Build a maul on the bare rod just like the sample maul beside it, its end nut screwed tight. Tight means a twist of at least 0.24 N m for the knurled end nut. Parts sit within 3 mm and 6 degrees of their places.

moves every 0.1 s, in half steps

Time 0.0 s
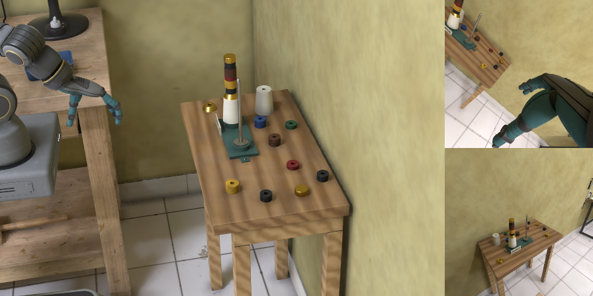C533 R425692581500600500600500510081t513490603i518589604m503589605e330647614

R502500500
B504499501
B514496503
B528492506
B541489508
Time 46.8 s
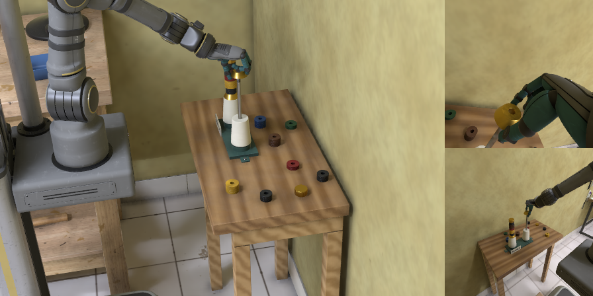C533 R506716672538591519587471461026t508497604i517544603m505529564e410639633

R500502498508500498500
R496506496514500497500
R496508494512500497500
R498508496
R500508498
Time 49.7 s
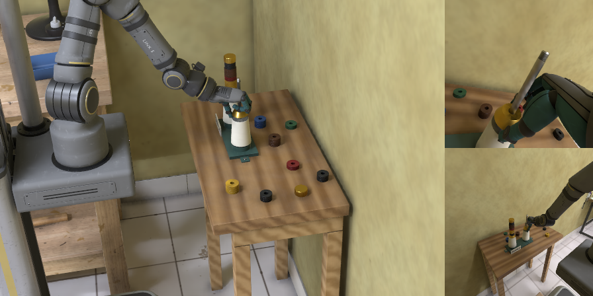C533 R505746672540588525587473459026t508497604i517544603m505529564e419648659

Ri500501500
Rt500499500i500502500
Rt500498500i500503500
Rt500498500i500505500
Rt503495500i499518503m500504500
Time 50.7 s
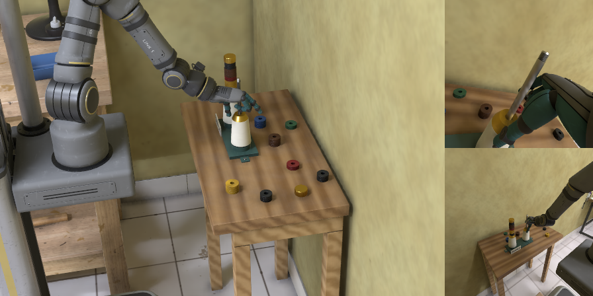C533 R505745672540588525587473459056t512490603i514582606m505534564e419648659

hold
hold
Ri499501500
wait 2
R497492486500504502500t500509501i500496501
R496482470502508504500t500515501i500490501
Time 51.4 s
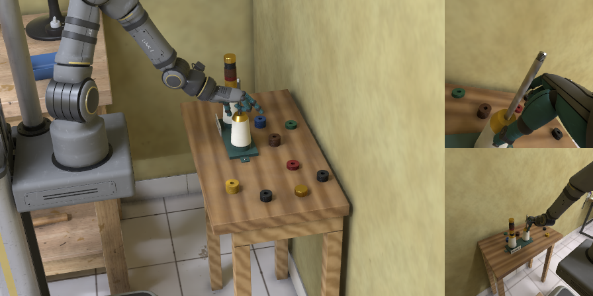C533 R505745670540589524586473458055t513494604i513586605m505536563e419648658

R505476448504512506500t500515501i500485501
R522476431504516508500t500513500i500487500
R543482414503520510500t500506500i500489500
R559490405505524512500t500506500i500494500
R562504393507526512500t500504500
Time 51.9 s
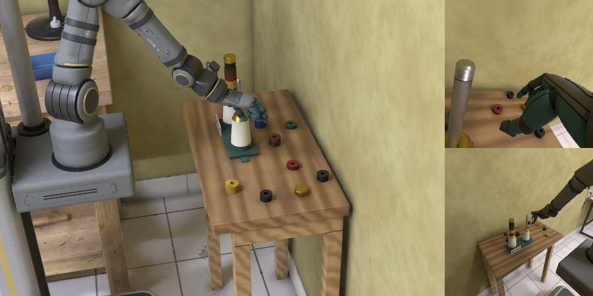C533 R512741653536591522581481444031t513509604i513569605m505536563e420645652

R556514387507528510500t500509500i500494500m500500498
R537526382507526510500t500499500i500499500m500500499
R519534381507526510500t500505500i500493500m500500499
R494548386509526511500t500497500i500502500m500500501
R478560395509526511500
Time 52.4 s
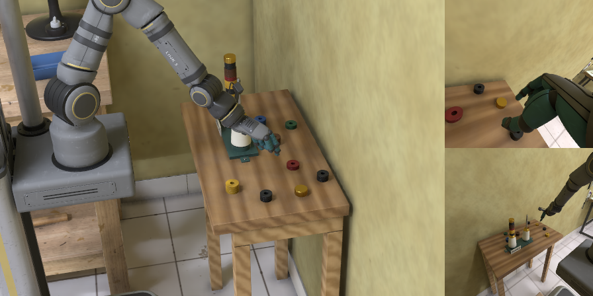C533 R517749627533592521569492428025t513513605i513565605m505536562e432648647

R469568414509524511500
R470568434508522508500
R478562461506518506500
R489552479506514504500
R496532492
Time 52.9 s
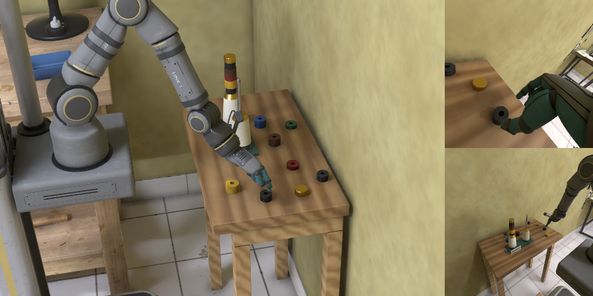C533 R512762615531593521558500419028t512511604i513568605m505536562e442653641

hold
R500502500
R500500500
hold
R502502500
R506512500
R510524503
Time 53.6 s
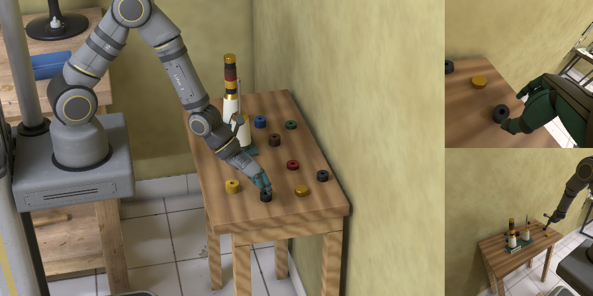C533 R512765615531593522557500418028t512511604i513568605m505536562e444654641

R512536505
R512542509
R510536509
R508526504
hold
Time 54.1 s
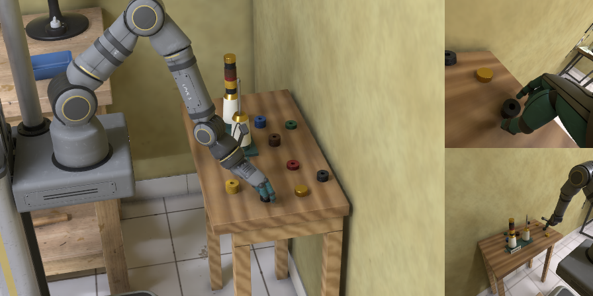C533 R514773617531593522557500418028t512511604i513568605m505536562e450660642

R502504500
R502500500
hold
hold
Rt500506500i500495500
hold
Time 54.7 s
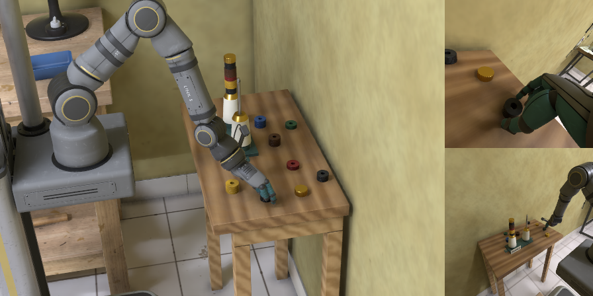C533 R515773617531593522557500418025t513513605i513566605m505536562e451661642

Ri500495500
Rt500504500i500495500
Rt500504500i500495500
Rt500504500i500495500
Rt500504500i500495500
Rt500500499i500499500
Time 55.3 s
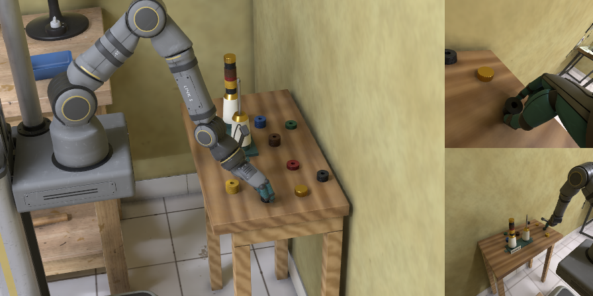C533 R515773617531593522557500418016t513519605i513559606m505536562e451661642

Rt500505499i500494499m500500499
Rt501511497i501489497m500500497
Rt501515497i502485496
Rm500500497
Rt501515496i502486496m500500497
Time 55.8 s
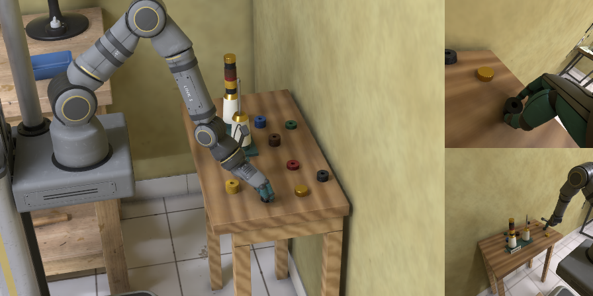C533 R515773617531593522557500418014t513520604i513557605m505536559e451661642

hold
Rm500500497
hold
hold
R500486500500498500500m500500498
R502470502500494500500
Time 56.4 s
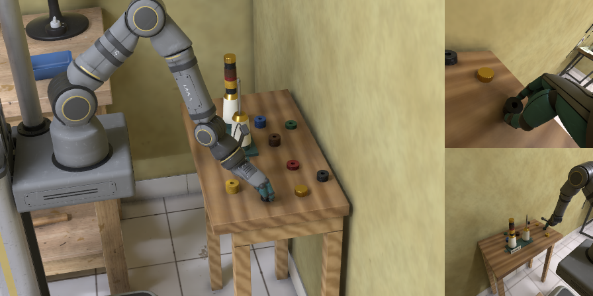C533 R515772617531593522557500418014t513521604i513557605m505537555e450660642

R500446508500490500500
R497426516500486500500m500501498
R494404528500482500500
R494394538500480502500
R491398546500480502500
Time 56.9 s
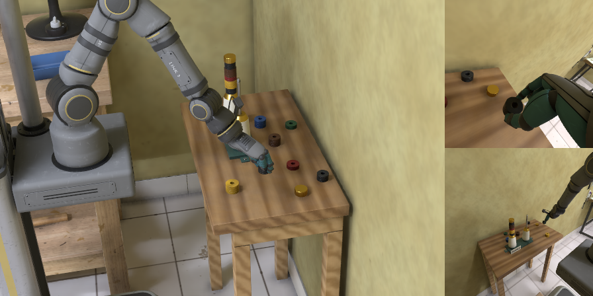C533 R514753623527593525567500426014t512521604i513557605m505538553e437649641

R489408551500482500500
R487420553500484500500
R487428557500486500500
R489432559500488500500
R488428565500488500500
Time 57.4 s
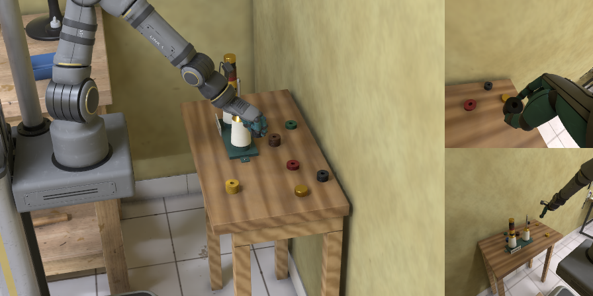C533 R511735636524593528576500434014t512521604i513557605m505538553e419644650

R486420575500488500500
R483414587500488500500
R481416595500490500500
R478426601500490500500
R476436607500492500500
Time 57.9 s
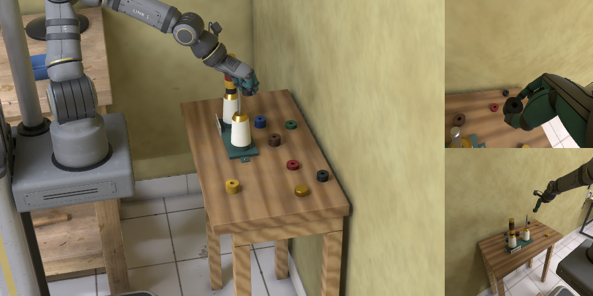C533 R506717657522593530581500441014t512521604i513557605m505538553e400650665

R476454605500494500500
R477476595500496500500
R482502569502496500500
R492518536
R499522510
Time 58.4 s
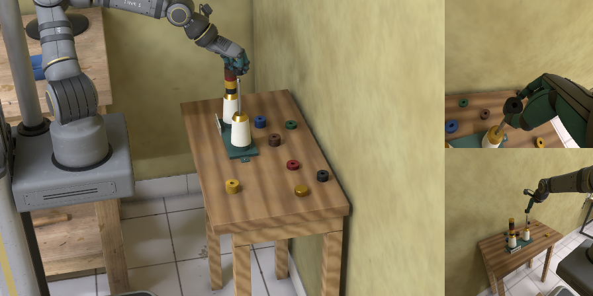C533 R502715673521593531583500444014t512521604i513557605m505538553e391657673

hold
hold
hold
R500504498
R498508498
R498512498
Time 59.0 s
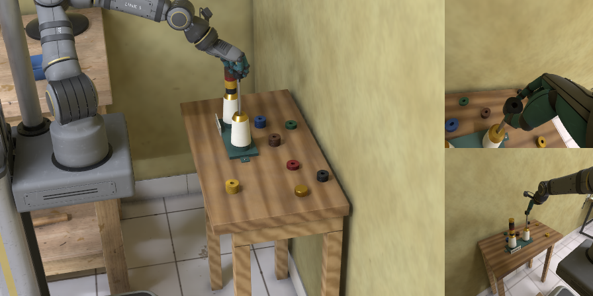C533 R501717673521593531583500444014t512521604i513557605m505538553e392657673

R500512498
R502512498
R502510496
hold
R500502498
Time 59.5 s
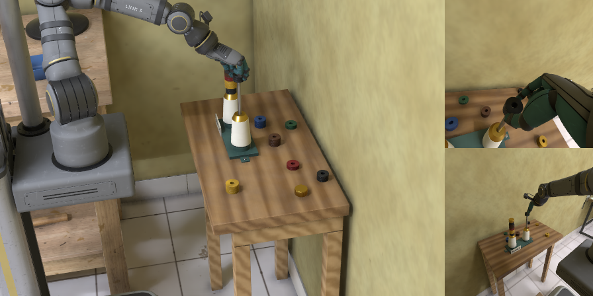C533 R501719673521593531583500444014t512521604i513557605m505538553e392657673

hold
hold
R502500498
R502504498
R502526496
R502550494
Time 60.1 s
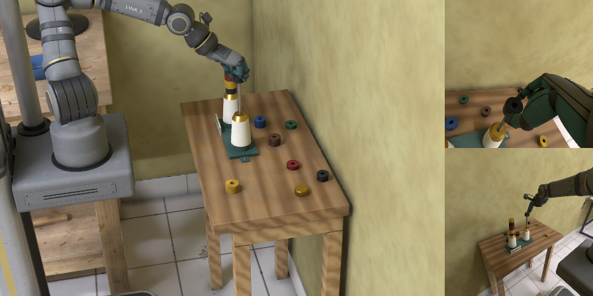C533 R501721673521593531583500444014t512521604i513557605m505538553e392657673

R500570496
R498580496
R498586498
R500586498
R502566500t502514497
